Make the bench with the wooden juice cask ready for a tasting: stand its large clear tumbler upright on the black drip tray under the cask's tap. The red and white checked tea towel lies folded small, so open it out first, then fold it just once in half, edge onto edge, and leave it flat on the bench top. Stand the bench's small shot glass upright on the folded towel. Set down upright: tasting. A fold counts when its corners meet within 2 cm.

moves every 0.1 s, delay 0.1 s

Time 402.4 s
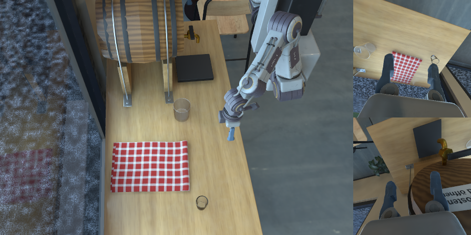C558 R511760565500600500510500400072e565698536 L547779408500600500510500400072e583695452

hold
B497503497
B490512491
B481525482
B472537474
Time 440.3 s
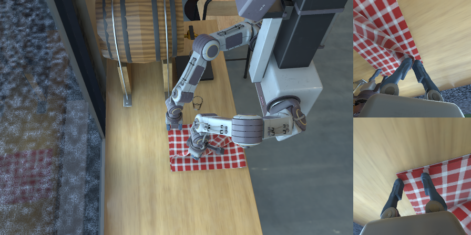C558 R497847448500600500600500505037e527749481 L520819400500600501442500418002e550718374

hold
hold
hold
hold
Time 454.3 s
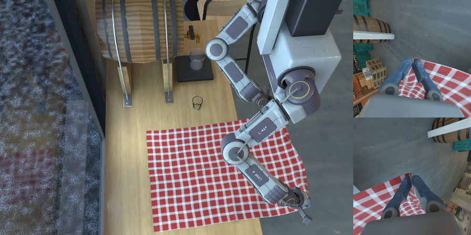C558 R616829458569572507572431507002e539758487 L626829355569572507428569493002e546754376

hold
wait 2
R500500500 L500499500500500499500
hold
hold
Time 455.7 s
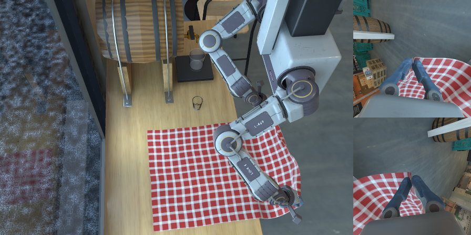C558 R602820456569572506572431507002e532751490 L613820353569572506428569493002e540745379

R445458493 L445457492
R445457493500500502500 L445457493500500501500
R445457494500500504500 L445457493500500504500
R445457494500500506500e487454514 L445457494500500506500
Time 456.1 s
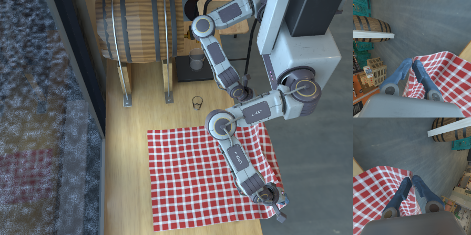C558 R585807454568573506572431507002e524738494 L596806351568573506428569493002e533729384

R445457494500500508500e491455513 L445456494500500508500
R445456494500500508500 L445456494500500508500
R445456495500500509500 L445456494499500508500
R445456495499500509500 L445456495499500508500
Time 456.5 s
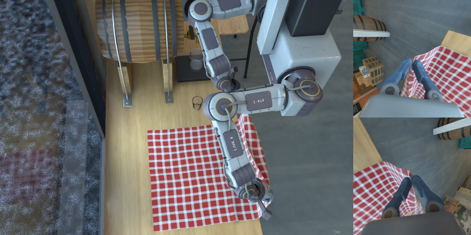C558 R568793452562578506578437507002e520724498 L579793349562578506422563493002e531713389

R447457495499500509500 L446457495499500508500
R454462495499500507500 L453462496500500507500
R463470496500500506500 L463470496500500506500
R477481498 L476480497
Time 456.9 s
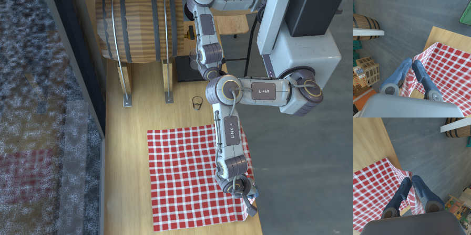C558 R553781451555583505583445508002e520709500 L563780347556583505417556492002e533699393

R488490499
hold
hold
hold
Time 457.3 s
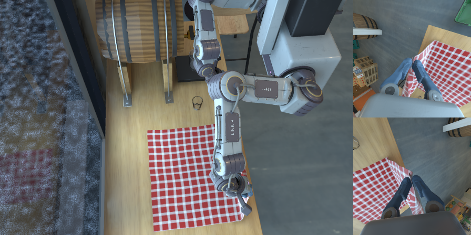C558 R548777450553585505584447508002e521705500 L558777347554584505416554492002e534695394

hold
hold
R500501500 L500501500e499504501
R500504500 L500504500e499507501
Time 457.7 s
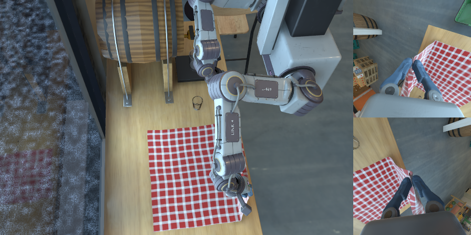C558 R548777450553585505584447508002e521704500 L558777347554584505416554492002e534695394

R500509500e499511500 L500509500e499511501
R500515500e499518500 L500516500e500516500
R500522500e499524500 L500523500500500501500e500522500
R499529500e500528500 L500529500e499528499
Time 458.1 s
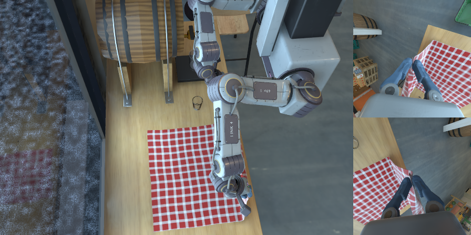C558 R548780450553585505584447508002e521707500 L558780347554584505416554492002e534698394

R500533500e500531499 L500533500e499531499
R500534500e500532499 L500533500e499532499
R500532500e500531500 L500532500e500531499
R500532500e500531500 L500532500e500531500
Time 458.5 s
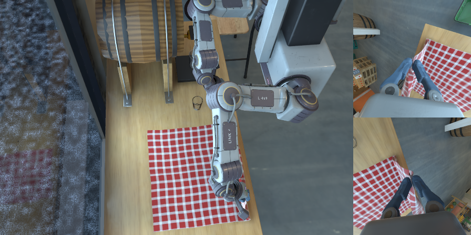C558 R548790450553585505584447508002e521716500 L558790347553585505416553492002e534707393

R500531500e500531500 L500531500e500531500
R500531500e500531500 L500531500e500531500
R500531500e500531500 L500531500e500531500
R500531500e500531500 L500531500e500531500
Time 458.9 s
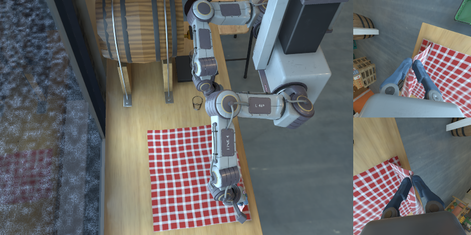C558 R548800450553585505584447508002e521726500 L558800347553585505416553492002e534716393

R500529500e500530500 L500529500e500530500
R500529500e500529500 L500529500e500529500
R500527500e500528500 L500527500e500528500
R500527500e500527500 L500527500e500527500
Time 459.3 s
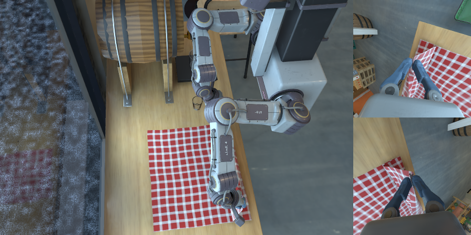C558 R548809450553585505584447508002e521735500 L558809347553585505416553492002e534726393

R500527500e500527500 L500527500e500527500
R500527500e500527500 L500527500e500527500
R500527500e500527500 L500527500e500527500
R500527500e500527500 L500527500e500527500
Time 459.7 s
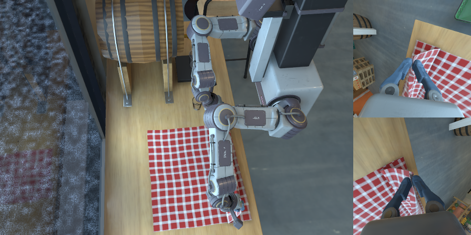C558 R548817450553585505584447508002e521744500 L558817347553585505416553492002e534734393

R500526500e500527500 L500527500e500527500
R500526500e500526500 L500526500e500527500
R500525500e500526500 L500525500e500526500
R500524500e500524501 L500523500e501524501
